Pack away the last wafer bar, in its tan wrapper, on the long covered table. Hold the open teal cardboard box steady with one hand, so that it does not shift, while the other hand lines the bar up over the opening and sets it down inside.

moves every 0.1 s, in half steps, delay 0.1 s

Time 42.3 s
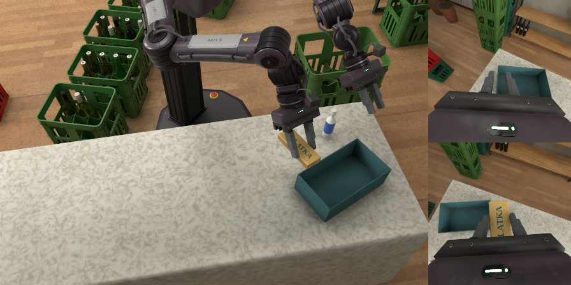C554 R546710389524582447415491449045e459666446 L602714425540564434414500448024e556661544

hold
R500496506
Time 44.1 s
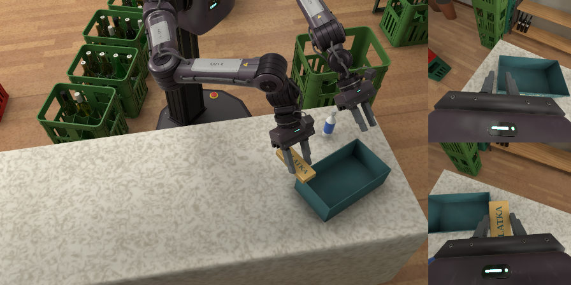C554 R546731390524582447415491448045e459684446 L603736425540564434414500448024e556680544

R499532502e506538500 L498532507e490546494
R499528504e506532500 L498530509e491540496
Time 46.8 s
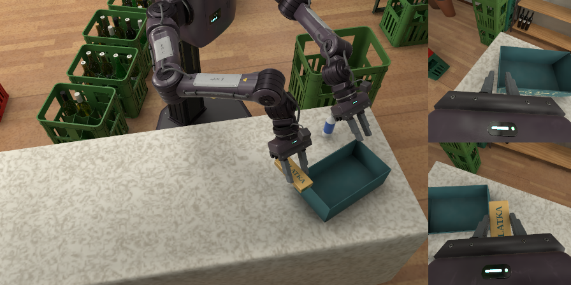C554 R546742390524582447415491448045e459698446 L603747425540564434414500448024e561710548

L500520502
L502524500
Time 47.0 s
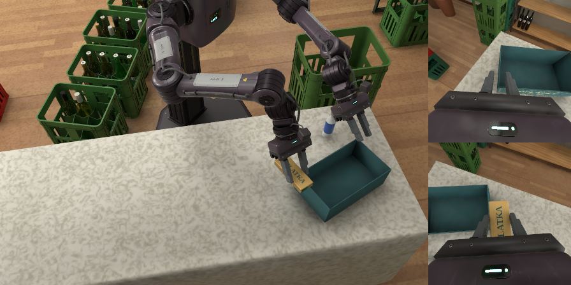C554 R546742390524582447415491448045e459698446 L603748425539565435414500448024e560713548

L500528502
L501522504
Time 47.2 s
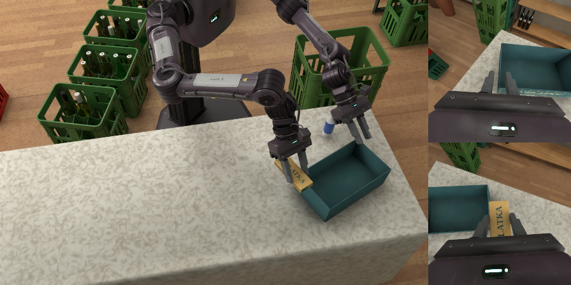C554 R546743390524582447415491448045e459698446 L603751425540564434414500448024e559713547

L501514504
L499506504
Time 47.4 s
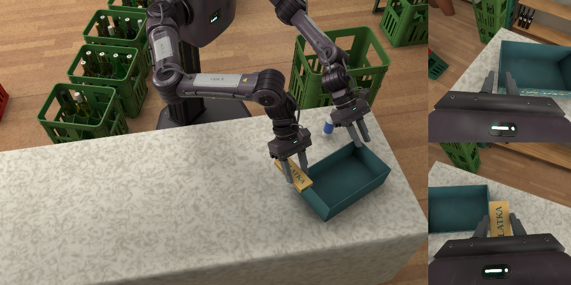C554 R546743390524582447415491448045e459698446 L603754424540564434414500448024e558714547

hold
hold
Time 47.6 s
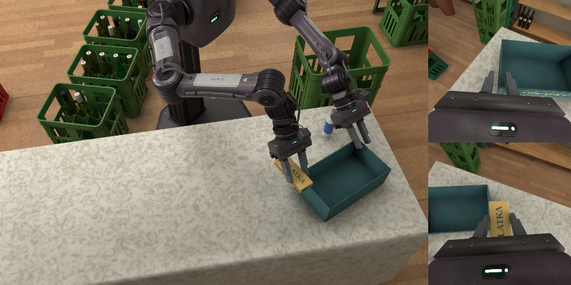C554 R546743390524582447415491448045e459698446 L604755424540564434414500448024e557713546

L498498507500500500495
hold
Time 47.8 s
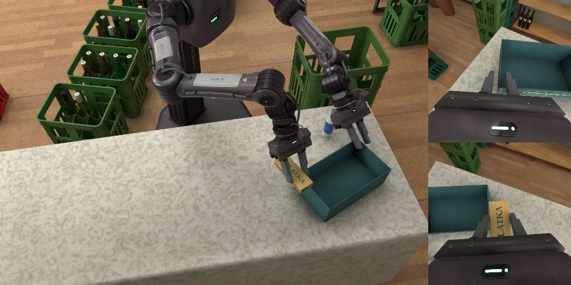C554 R546743390524582447415491448045e459698446 L604755424540564434414500448024e557713546

hold
hold
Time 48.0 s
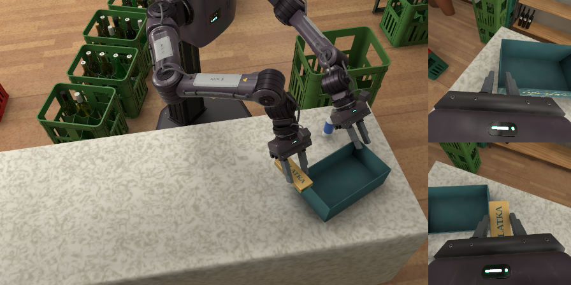C554 R546743390524582447415491448045e459698446 L604755424540564435414500448019e557713546

L498496509500500500495
hold
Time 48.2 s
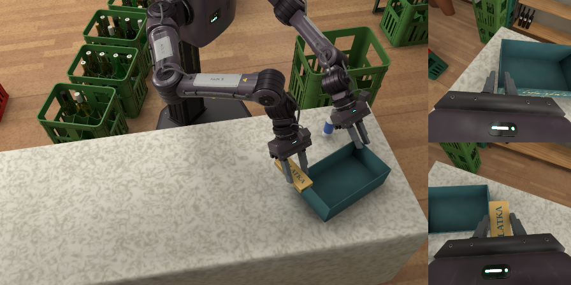C554 R546743390524582447415491448045e459698446 L604755424540564435414500448014e557713546

L498498507500500500496
hold
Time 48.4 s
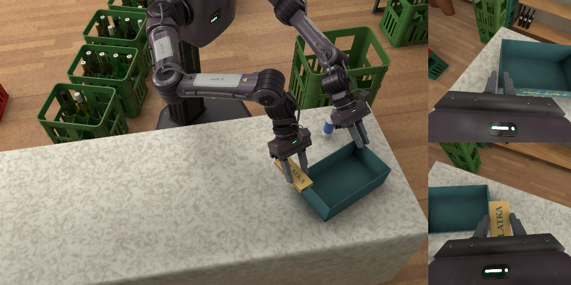C554 R546743390524582447415491448045e459698446 L604755424540565435414500448010e557713546

L498496507498500499497
hold
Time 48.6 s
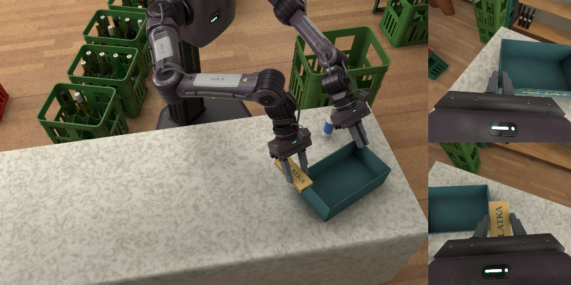C554 R546743390524582447415491448045e459698446 L603755424540564435414500448004e557713546

R505498503 L498498509500500500497
R517498504 L498498507
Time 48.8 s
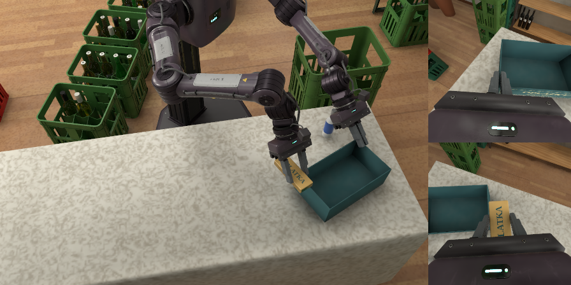C554 R546743390524582447415491448045e459698446 L604755424540564434414500448003e558714547

R536498503
R565500502
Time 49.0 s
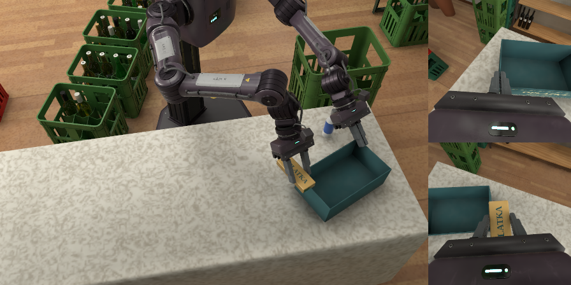C554 R549743390524582447415492448045e461698446 L604755424540564434414500448002e558714547

R583502502
R587502501 L498498507500500500504
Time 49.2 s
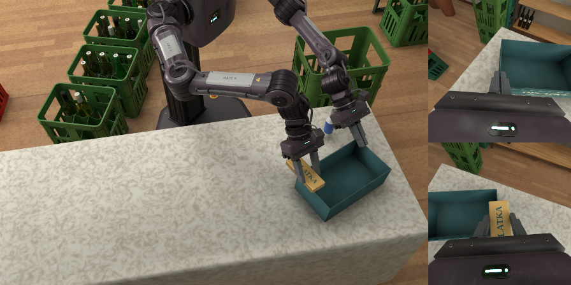C554 R557743390524582448415492448045e468697448 L604755424540564434414500448002e558714547

R581502500500502498500
R566504502
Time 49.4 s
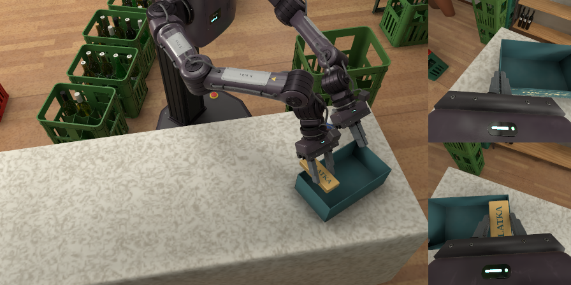C554 R567744390523582448415492449045e479696451 L604755424540564434414500448002e558714547

R548506502
R528508503498500500500
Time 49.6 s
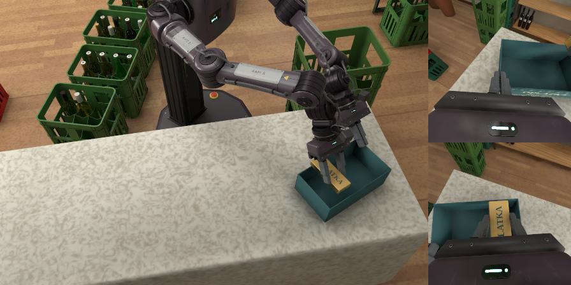C554 R574745390523582448414492449045e488695456 L604755424540564434414500448002e558714547

R509510504
R501506504
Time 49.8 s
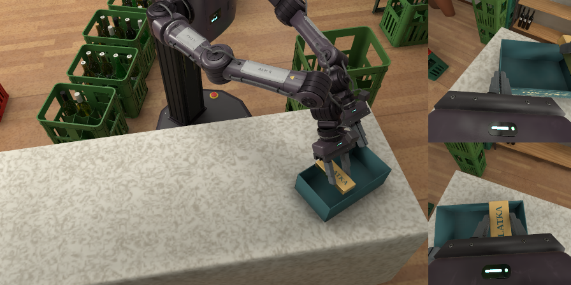C554 R577746390523582447414491449045e493694460 L604755424540564434414500448002e558714547

hold
hold
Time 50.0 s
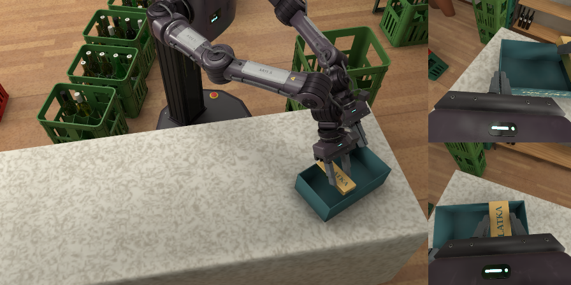C554 R577747389523582447414491449045e494695460 L604755424540564434414500448002e558714547

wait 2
L498498509
R493496506 L497498511
hold
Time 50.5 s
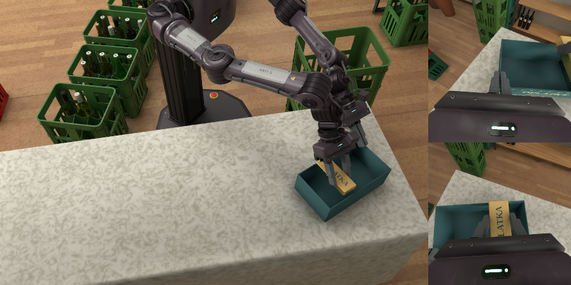C554 R577747389523582447414491449045e494695460 L604755424540564434414500448002e558714547

hold
hold
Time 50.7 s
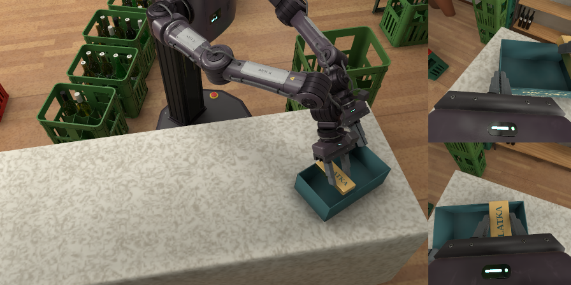C554 R576747389523582447414491449045e493695460 L603755424540564434414500448002e558715547

R498516509
R496534509
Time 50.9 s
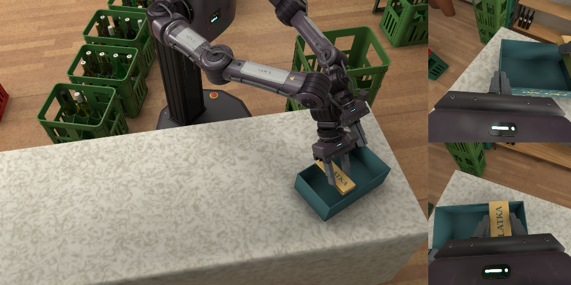C554 R576747389523582447414491449045e493695460 L603755424540564434414500448002e558715547

R496554507
R498566507500498498500
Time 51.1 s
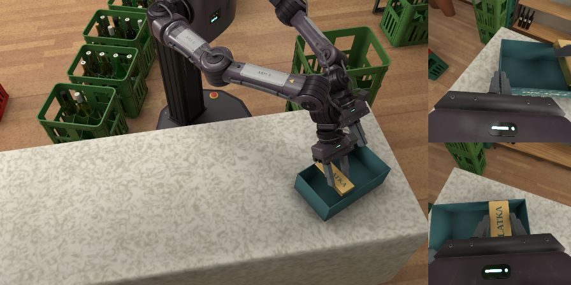C554 R576751390523582447414491449045e492697459 L603755425540564434414500448002e558715547

R497566505
R497554505
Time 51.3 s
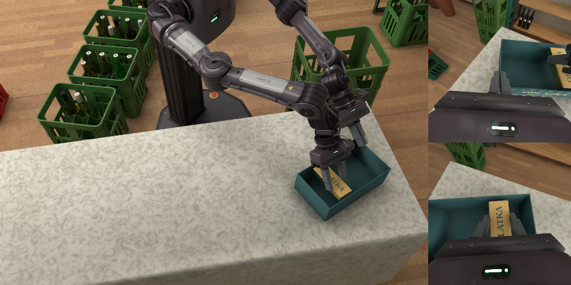C554 R576758390524582447414492449045e491701458 L603755425540564434414500448002e558715547

R500542506
R499532504
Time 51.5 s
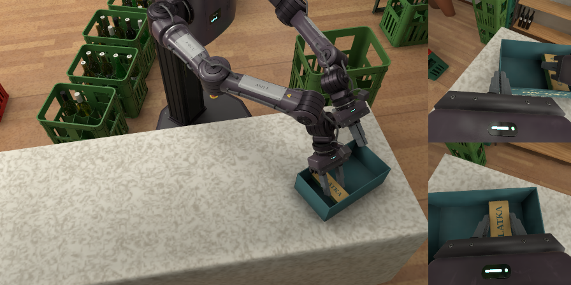C554 R576765390524582447415492449045e490704458 L603755425540564434414500448002e559715548

R497522505
R497512505500500500514
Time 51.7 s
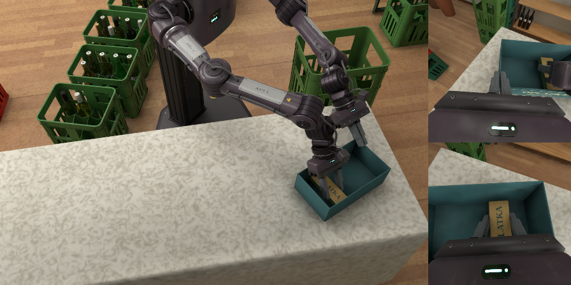C554 R576769390524582447415492449045e490706458 L603755425540564434414500448002e559715547

R497506505500500500513
hold
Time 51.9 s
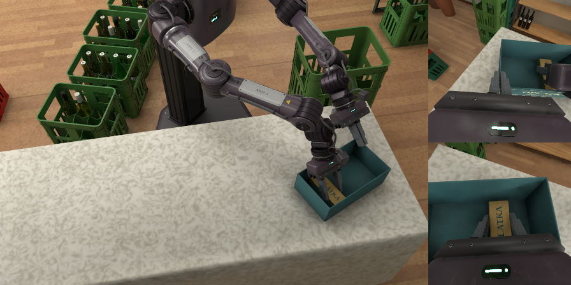C554 R576771390524582447415492449045e490707458 L603755425540564434414500448002e559715547

hold
hold
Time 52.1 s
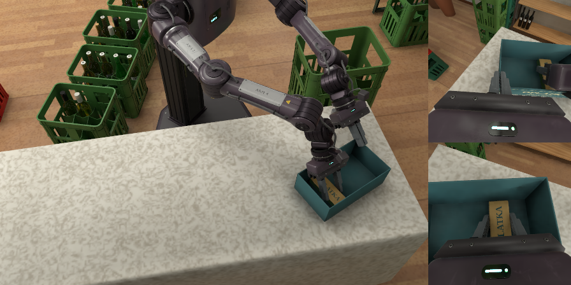C554 R576771390524581447415492449045e490707458 L603755425540564434414500448002e558715547

hold
hold
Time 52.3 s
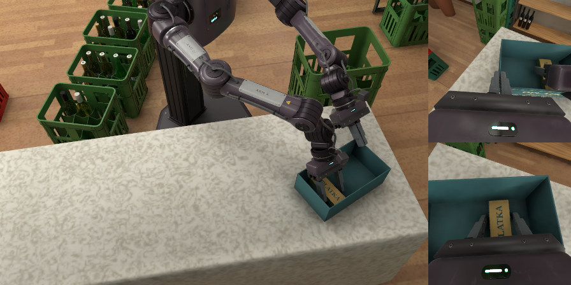C554 R576771390524582447415492448058e490707458 L603755425540564434414500448002e558715547

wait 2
R499480504
R499460502e515476509 L498498507500500500530
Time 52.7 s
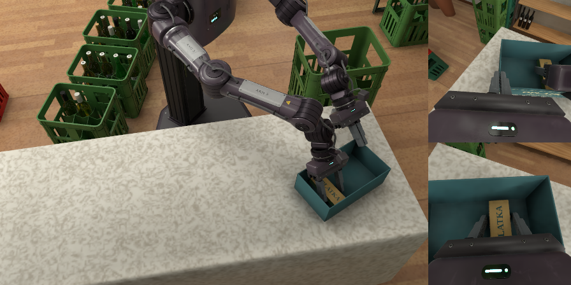C554 R576771390524582447415492448058e490707458 L603755425540564434414500448002e558715547

R497434503
R495408505
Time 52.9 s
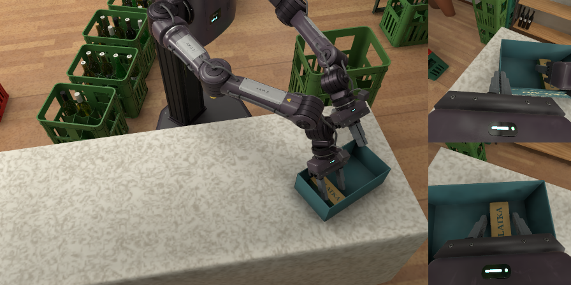C554 R576767390524582448415492448058e491705458 L603755425540564434414500448002e559715548

R491396506
R484396508 L498496507
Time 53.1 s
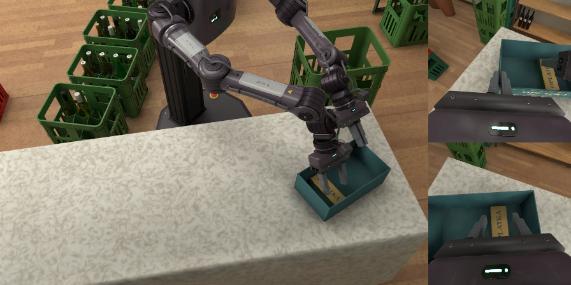C554 R576758390524582447415492448058e490700458 L603755425540564434414500448012e559715548

R460408514
R443426518
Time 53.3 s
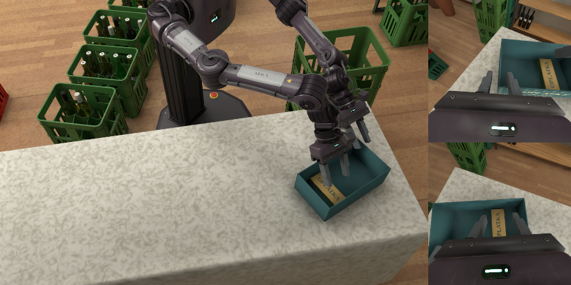C554 R575746391524581447415492448058e489695457 L603755425540564434414500448032e559715548

R448448515
R466468511 L498494507
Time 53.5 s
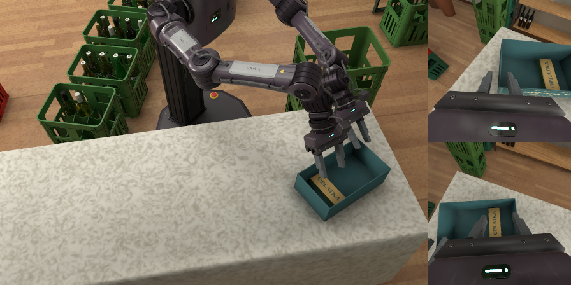C554 R569738392524581447415492448058e482693453 L603755425540564434414500448032e559715548

R485486508 L500486508
R495496505 L499474511
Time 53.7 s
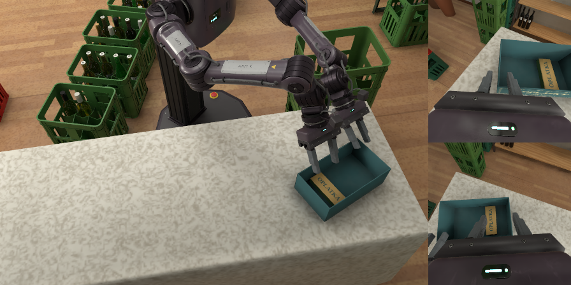C554 R564734393524581447415492448058e479692452 L603755425540564434414501448032e559715548

L493452514
L490432519
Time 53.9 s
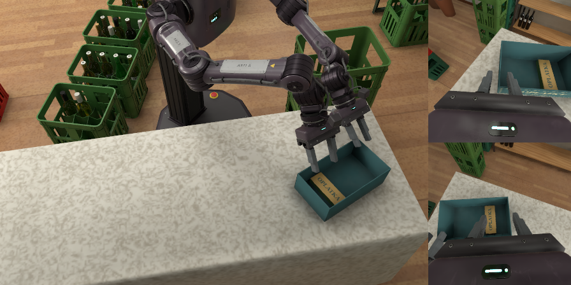C554 R564734393524582447415492448058e478692452 L603752425540564434414500448032e560715548

L486420526
L483418529
